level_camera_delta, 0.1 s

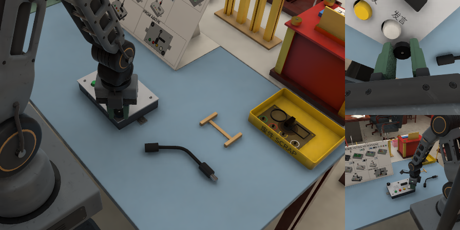R -103 730 651, 0 100 0, 100 0 -1, 25. Base. Camera 787, 3 75 66, 100 -4 0

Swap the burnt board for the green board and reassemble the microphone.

R501499501500554500475
